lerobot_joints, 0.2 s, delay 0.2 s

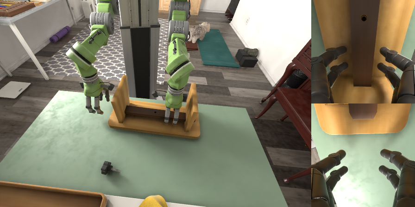R joints 12 -29 92 35 41 -118 48, 470 -273 52, 2 2 -100, 94 -34 1, 65, tips 19 -40 147, 18 41 147, -18 41 146, -18 -41 147. L joints -17 18 47 32 41 -120 38, 585 41 48, 0 0 -100, -94 34 0, 61, tips 18 39 146, 18 -39 147, -18 -39 147, -18 38 146. Torso joints 710. Base. Camera 963 -135 572, -65 17 -74, 21 98 4
{"right_j1.pos": 11.7, "right_j2.pos": -29.4, "right_j3.pos": 91.7, "right_j4.pos": 34.6, "right_j5.pos": 41.0, "right_j6.pos": -118.1, "right_j7.pos": 48.1, "right_grip.pos": 52, "right_thumb_x.pos": 18.9, "right_thumb_y.pos": -40.2, "right_thumb_z.pos": 146.9, "right_index_x.pos": 18.4, "right_index_y.pos": 41.0, "right_index_z.pos": 146.7, "right_middle_x.pos": -18.4, "right_middle_y.pos": 40.6, "right_middle_z.pos": 146.3, "right_ring_x.pos": -18.4, "right_ring_y.pos": -40.8, "right_ring_z.pos": 146.7, "left_j1.pos": -17.3, "left_j2.pos": 17.6, "left_j3.pos": 47.4, "left_j4.pos": 32.2, "left_j5.pos": 40.6, "left_j6.pos": -119.6, "left_j7.pos": 38.0, "left_grip.pos": 49, "left_thumb_x.pos": 18.2, "left_thumb_y.pos": 38.8, "left_thumb_z.pos": 146.1, "left_index_x.pos": 18.4, "left_index_y.pos": -38.7, "left_index_z.pos": 146.5, "left_middle_x.pos": -18.4, "left_middle_y.pos": -38.8, "left_middle_z.pos": 146.6, "left_ring_x.pos": -18.4, "left_ring_y.pos": 38.3, "left_ring_z.pos": 146.4, "t1.pos": 710.2, "forward.pos": 0.0, "left.pos": 0.0, "turn_left.pos": 0.0}

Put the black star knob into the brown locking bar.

{"right_j1.pos": 15.5, "right_j2.pos": -28.9, "right_j3.pos": 91.7, "right_j4.pos": 34.4, "right_j5.pos": 44.4, "right_j6.pos": -117.8, "right_j7.pos": 45.2, "right_grip.pos": 52, "right_thumb_x.pos": 18.9, "right_thumb_y.pos": -40.5, "right_thumb_z.pos": 146.9, "right_index_x.pos": 18.4, "right_index_y.pos": 41.3, "right_index_z.pos": 146.7, "right_middle_x.pos": -18.4, "right_middle_y.pos": 41.0, "right_middle_z.pos": 146.3, "right_ring_x.pos": -18.4, "right_ring_y.pos": -41.5, "right_ring_z.pos": 146.7, "left_j1.pos": -17.9, "left_j2.pos": 17.1, "left_j3.pos": 50.2, "left_j4.pos": 31.7, "left_j5.pos": 42.2, "left_j6.pos": -122.3, "left_j7.pos": 40.2, "left_grip.pos": 49, "left_thumb_x.pos": 18.2, "left_thumb_y.pos": 39.8, "left_thumb_z.pos": 146.1, "left_index_x.pos": 18.4, "left_index_y.pos": -39.8, "left_index_z.pos": 146.5, "left_middle_x.pos": -18.4, "left_middle_y.pos": -39.8, "left_middle_z.pos": 146.5, "left_ring_x.pos": -18.4, "left_ring_y.pos": 39.5, "left_ring_z.pos": 146.4, "t1.pos": 710.2, "forward.pos": -0.2, "left.pos": 0.1, "turn_left.pos": 0.0}
